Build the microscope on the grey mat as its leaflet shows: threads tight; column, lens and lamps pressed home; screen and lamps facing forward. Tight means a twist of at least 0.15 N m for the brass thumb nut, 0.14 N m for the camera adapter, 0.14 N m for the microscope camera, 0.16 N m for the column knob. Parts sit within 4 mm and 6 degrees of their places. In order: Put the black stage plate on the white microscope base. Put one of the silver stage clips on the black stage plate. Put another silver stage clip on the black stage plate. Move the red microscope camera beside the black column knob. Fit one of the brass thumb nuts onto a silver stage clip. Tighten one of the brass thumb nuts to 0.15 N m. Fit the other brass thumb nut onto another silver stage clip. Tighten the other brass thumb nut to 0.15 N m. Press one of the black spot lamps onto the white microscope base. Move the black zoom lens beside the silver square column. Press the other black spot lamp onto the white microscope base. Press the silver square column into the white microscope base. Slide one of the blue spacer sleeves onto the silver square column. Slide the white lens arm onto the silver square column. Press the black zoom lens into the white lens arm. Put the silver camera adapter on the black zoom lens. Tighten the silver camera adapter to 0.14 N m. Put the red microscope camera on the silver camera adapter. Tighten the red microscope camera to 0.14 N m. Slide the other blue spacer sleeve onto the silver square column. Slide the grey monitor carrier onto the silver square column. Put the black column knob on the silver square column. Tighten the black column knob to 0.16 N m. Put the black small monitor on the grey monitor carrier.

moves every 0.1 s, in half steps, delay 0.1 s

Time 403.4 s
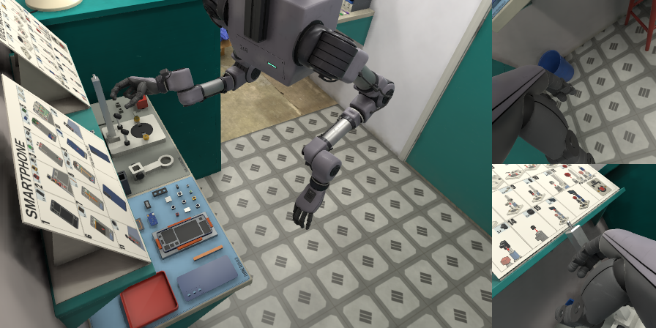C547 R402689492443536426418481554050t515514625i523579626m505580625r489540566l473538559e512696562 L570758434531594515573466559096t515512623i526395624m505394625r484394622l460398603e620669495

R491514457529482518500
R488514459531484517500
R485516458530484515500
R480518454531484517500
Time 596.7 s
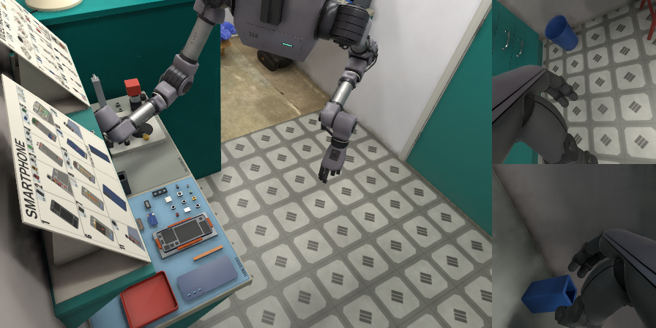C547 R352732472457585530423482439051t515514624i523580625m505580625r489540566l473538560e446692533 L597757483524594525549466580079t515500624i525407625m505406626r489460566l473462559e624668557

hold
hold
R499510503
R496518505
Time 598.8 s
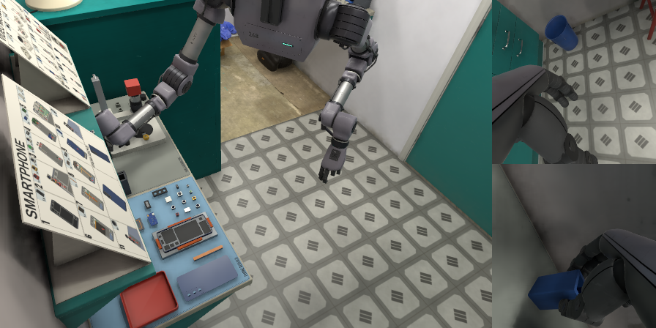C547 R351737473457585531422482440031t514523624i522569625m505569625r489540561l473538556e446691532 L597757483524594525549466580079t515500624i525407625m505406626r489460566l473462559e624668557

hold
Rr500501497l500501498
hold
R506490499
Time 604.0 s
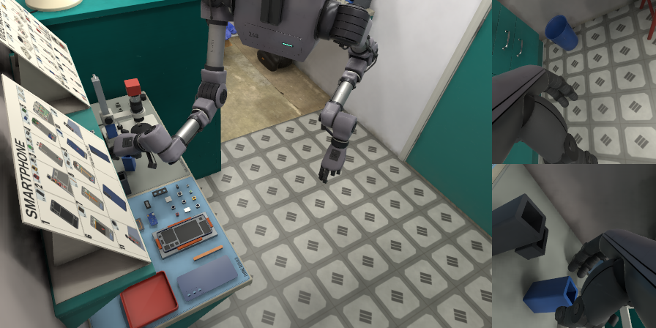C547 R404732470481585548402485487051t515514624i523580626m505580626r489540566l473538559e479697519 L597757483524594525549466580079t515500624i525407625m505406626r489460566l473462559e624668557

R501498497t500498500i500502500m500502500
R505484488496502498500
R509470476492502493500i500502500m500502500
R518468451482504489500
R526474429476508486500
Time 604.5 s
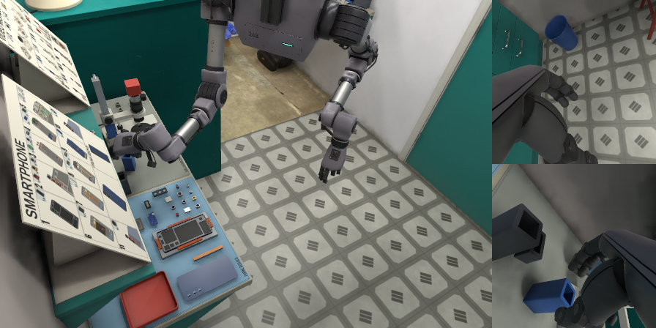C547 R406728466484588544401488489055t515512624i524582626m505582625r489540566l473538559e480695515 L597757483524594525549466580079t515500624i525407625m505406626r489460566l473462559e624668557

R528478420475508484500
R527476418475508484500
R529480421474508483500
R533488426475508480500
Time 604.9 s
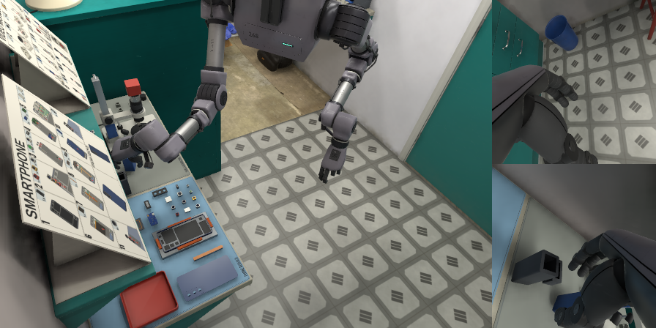C547 R413723448497596528400498497055t515512624i524582626m505582625r489540566l473538559e480688503 L597757483524594525549466580079t515500624i525407625m505406626r489460566l473462559e624668557

R531492441481506483500
R522490458487504489500
R511494480
hold
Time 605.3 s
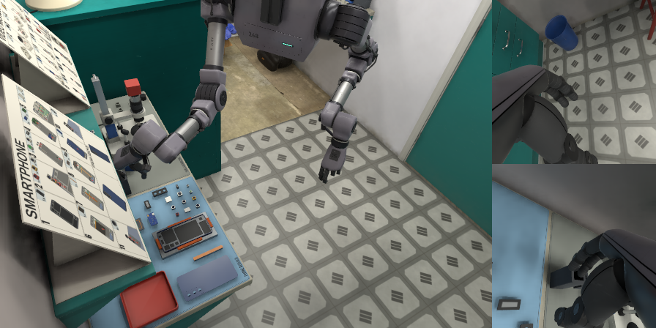C547 R419721435508599515400508500055t515512624i524582626m505582625r489540566l473538559e480684498 L597757483524594525549466580079t515500624i525407625m505406626r489460566l473462559e624668557

hold
hold
B500500499
B496502491
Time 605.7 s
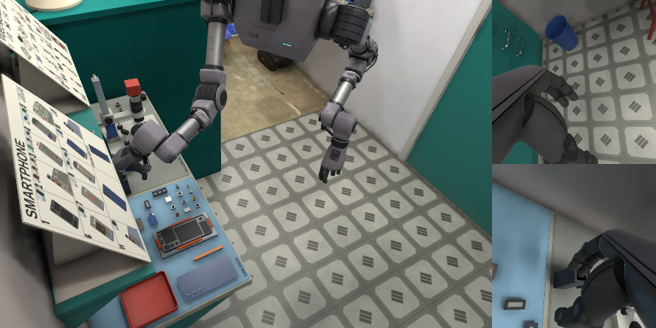C547 R419721436509599515400509500055t515512624i524582626m505582625r489540566l473538559e480684498 L597757483524594525549466580079t515500624i525407625m505406626r489460566l473462559e624668557

B490505475
B483509458
B478512446
B475514438
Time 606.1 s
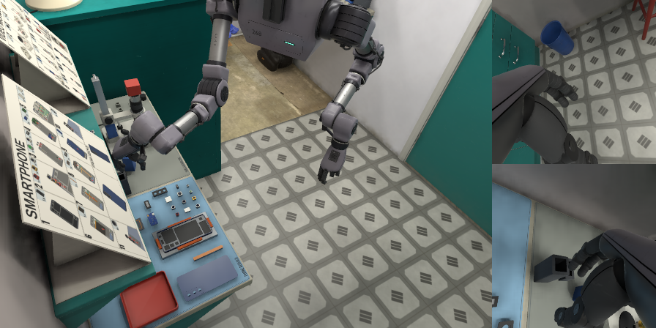C547 R414721454510599514401509512055t515512624i524582626m505582625r489540566l473538559e482684509 L597757480527594522558466574079t515500624i525407625m505406626r489460566l473462559e632669551

B474514435
B475513438
R499500498500500500500 B479512446
B485509461
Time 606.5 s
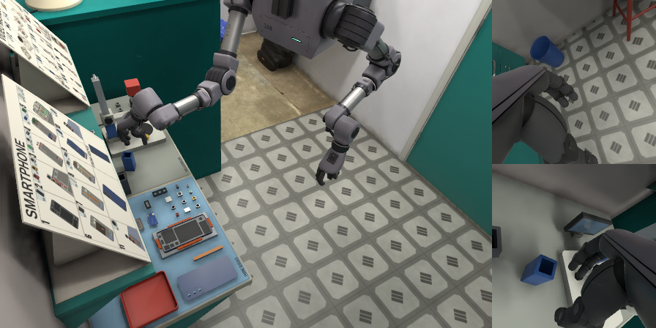C547 R412721485513599511405509530055t515512624i524582626m505582625r489540566l473538559e489684527 L596757478531594517571465562079t515500624i525407625m505406626r489460566l473462559e643669540

R498498497 B491505477
hold
hold
hold
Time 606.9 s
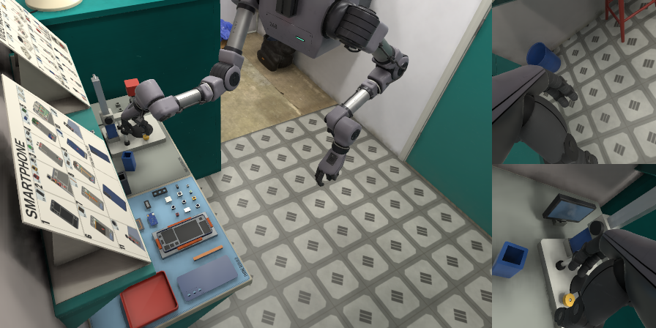C547 R412721492513599511406509534055t515512624i524582626m505582625r489540566l473538559e491684530 L596757476531594516573466559079t515500624i525407625m505406626r489460566l473462559e646668537

hold
hold
hold
hold
R498490497494496501500
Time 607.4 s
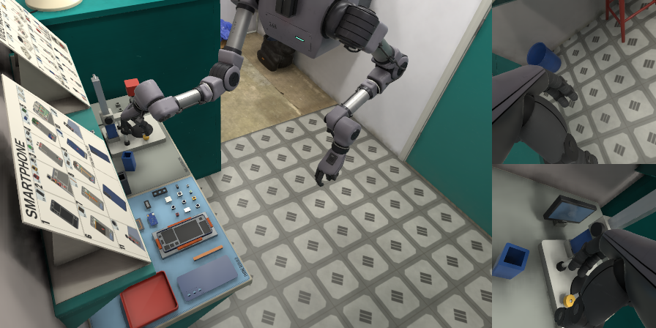C547 R412721491513599511406509534055t515512624i524582626m505582625r489540566l473538559e490684530 L596757476531594516573466559079t515500624i525407625m505406626r489460566l473462559e646668538

R493484492488492503500
R489492488481490506500
R487506485474486508500
R487512482473486509500
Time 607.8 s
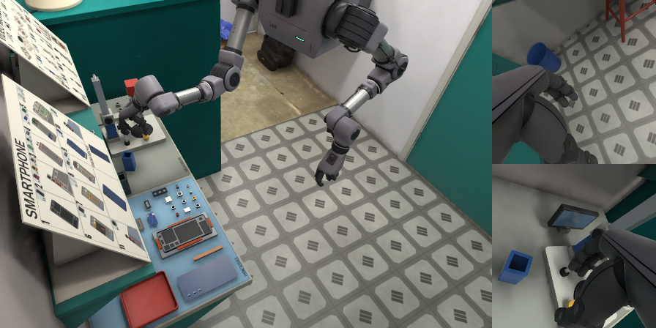C547 R410719489510600501404509527055t515512624i524582626m505582625r489540566l473538559e492687533 L596757476531594516573466559079t515500624i525407625m505406626r489460566l473462559e646668538

R487512482473486509500
R487508482471484510500
R487506482471484510500
R487502485470484508500
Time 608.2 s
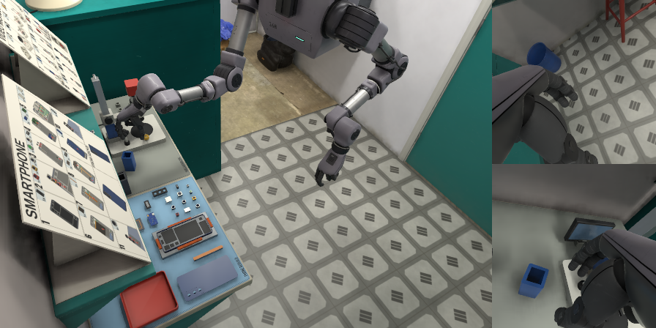C547 R407722484504598481401507513055t515512624i524582626m505582625r489540566l473538559e494691539 L596757476531594516573466559079t515500624i525407625m505406626r489460566l473462559e646668538

R485498486472484507500
R483498487472486507500
R485502486473486509500
R491512489479490507500
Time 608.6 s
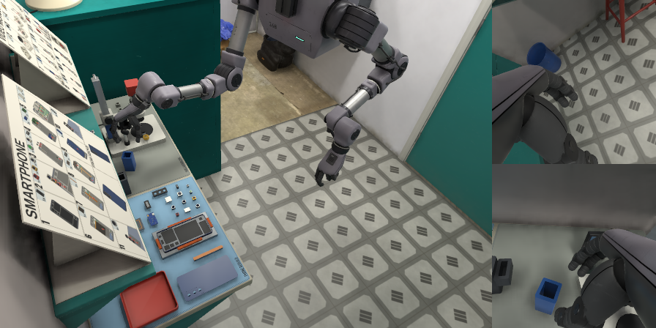C547 R404721480502592461400503501055t515512624i524582626m505582625r489540566l473538559e493694546 L596757476531594516573466559079t515500624i525407625m505406626r489460566l473462559e646668537

R497520490486494503500
R499516494
R499506498
hold
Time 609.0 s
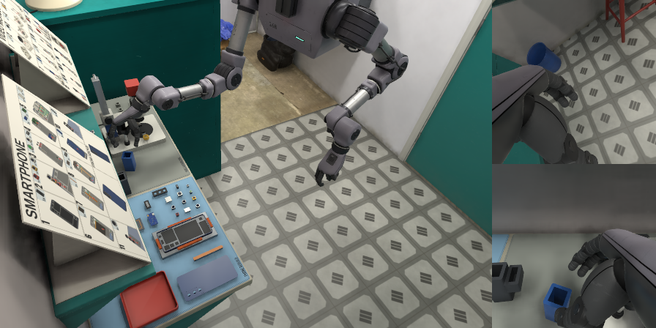C547 R403724478502588453400500496055t515512624i524582626m505582625r489540566l473538559e493695548 L596757476531594516573466559079t515500624i525407625m505406626r489460566l473462559e646668538

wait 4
R499500498
hold
hold
hold
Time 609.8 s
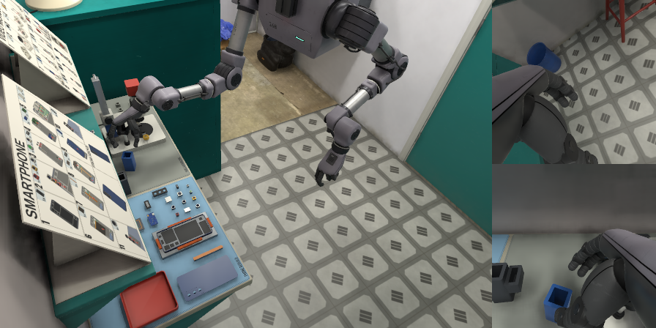C547 R403724478502588453400500497055t515512624i524582626m505582625r489540566l473538559e493695547 L596757476531594516573466559079t515500624i525407625m505406626r489460566l473462559e646668538

R501518495498500501500
R503538489
R503542489
R502536492t500502500i500498500m500498500
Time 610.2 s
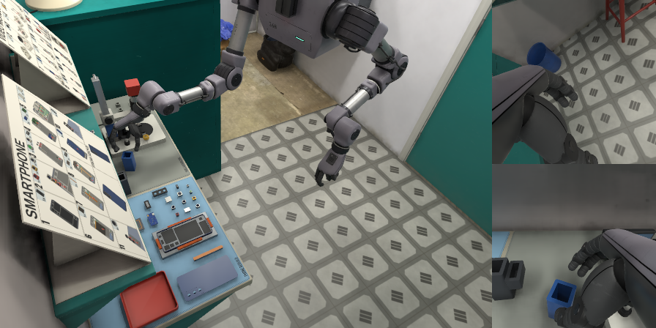C547 R403730476502588453400500496055t515512624i524582626m505582625r489540566l473538559e493695547 L596757476531594516573466559079t515500624i525407625m505406626r489460566l473462559e646668538

R500528493t500506500i500495500m500495500
R501522495m500495500
R502510496i500495500m500495500
R502504499t500504500i499495500m500495500
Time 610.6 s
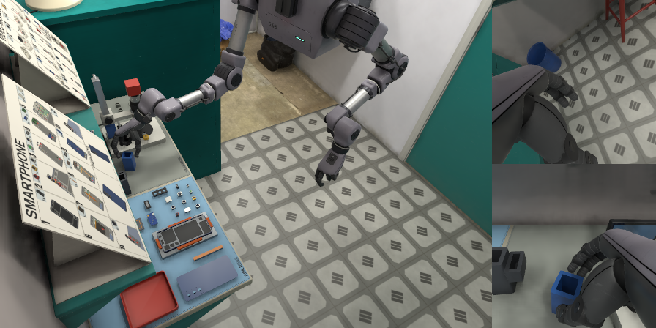C547 R403735475501588453400500496045t515517624i523577626m505577625r489540566l473538559e493694547 L596757476531594516573466559079t515500624i525407625m505406626r489460566l473462559e646668538

Ri499495500m500495500
Rt500504500i499494500m500495500
Rt500504500i499494500m500495500
Rt500504500i499494500m500495500
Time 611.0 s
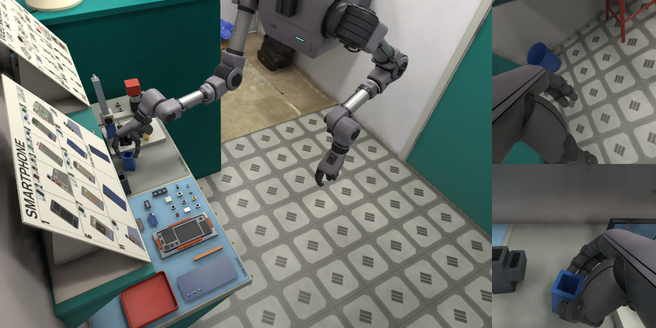C547 R403735475501588453400500497035t515521624i523570626m505571626r489540566l473538559e494694547 L596757476531594516573466559079t515500624i525407625m505406626r489460566l473462559e646668538

Rt500499500i500499500m500497500
Rt501511498i500494498m500495498r500500499l500500499
R500496500t502523494i499489497m500490496r500500497l500500498
R500476500t503533489i499485495m500486494l500500497
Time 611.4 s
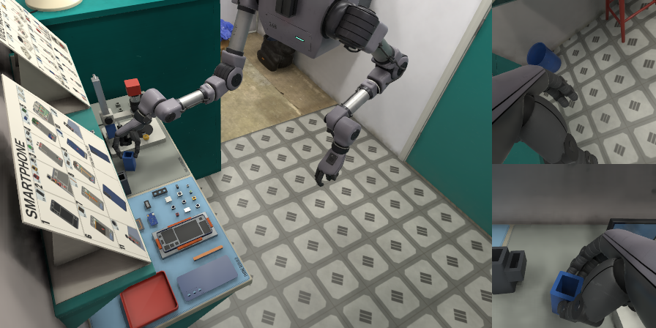C547 R403735475501588453400500497032t515522624i522568625m505569625r489540565l473538558e494694547 L596757476531594516573466559079t515500624i525407625m505406626r489460566l473462559e646668538

R498448504500502500500t503531490r500500497
R492420514500512500500t504531489i499483495m500485494r500500497l500500498
R485404527501524497500t504531490l500500498
R485398534501532495500r500500497l500500498
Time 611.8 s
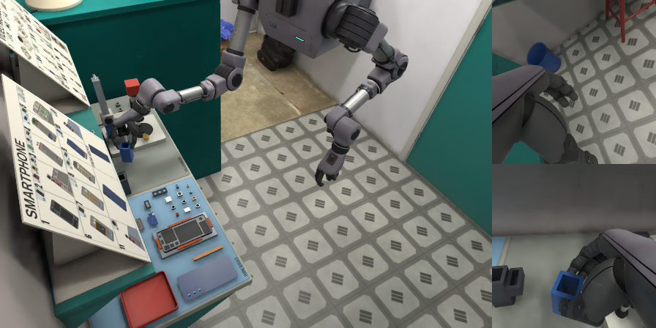C547 R402719478498588453400500506030t514523624i522568625m505569625r489540561l473538555e494694545 L596757476531594516573466559079t515500624i525407625m505406626r489460566l473462559e646668538

R485396538501536497500
R489398541499538498500r500501497l500501498
R492398542499538498500
R493394536499538498500
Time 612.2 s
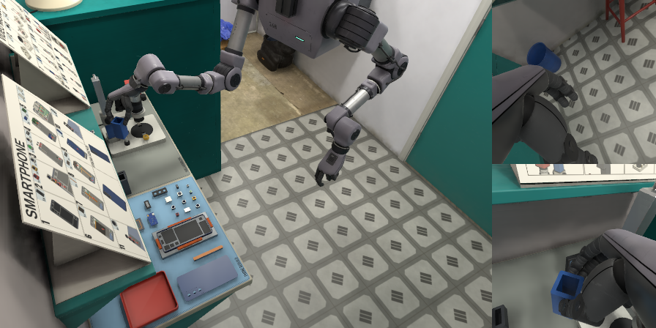C547 R399697487486588454406502533030t514523624i522568625m505569625r488541558l473538553e491691540 L596757476531594516573466559079t515500624i525407625m505406626r489460566l473462559e646668538

R495394531500536500500r500501498l500501498
R495396528500534500500
R492394526498536501500
R482396524500536500500
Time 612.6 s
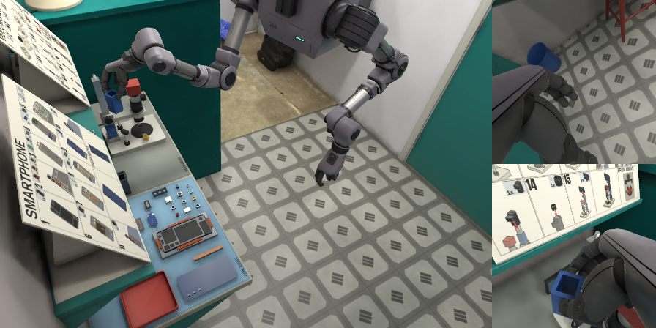C547 R397674494474587458418503557030t514523624i522568625m505569625r488542556l472539551e485683531 L596757476531594516573466559079t515500624i525407625m505406626r489460566l473462559e646668538

R472398528500536500500
R461408532502538499500
R455424538501538497500
R450440542501538497500
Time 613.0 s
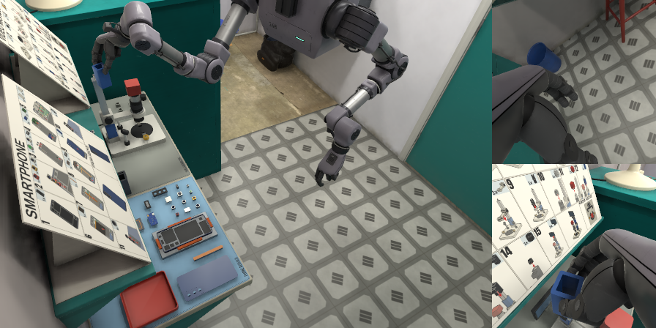C547 R389655501465588467437503577030t514523624i522568625m505569625r488542556l472539551e471671526 L596757476531594516573466559079t515500624i525407625m505406626r489460566l473462559e646668538

R451460544502536499500
R466494533500524500500
R484524516500512500500
R496524505
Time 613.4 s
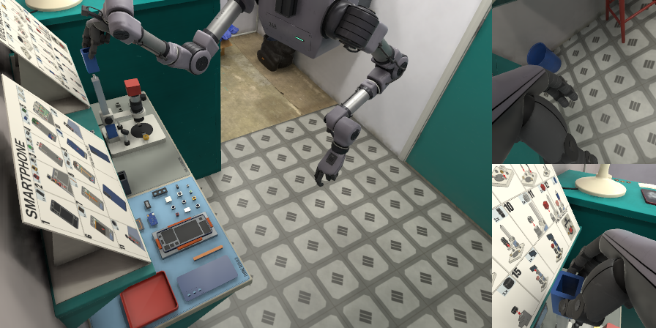C547 R382653508460588475453504588030t514523624i522568625m505569625r488542556l472539551e463666528 L596757476531594516573466559079t515500624i525407625m505406626r489460566l473462559e646668538

R500508500
hold
hold
R501514497
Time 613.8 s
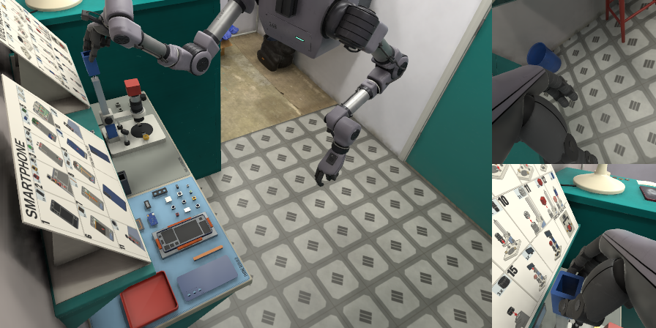C547 R382654508460588475453503588030t514523624i522568625m505569625r488542556l472539551e463667529 L596757476531594516573466559079t515500624i525407625m505406626r489460566l473462559e646668538

R499526494
R500524496t505531489r500501499l500501500
R499514498
hold
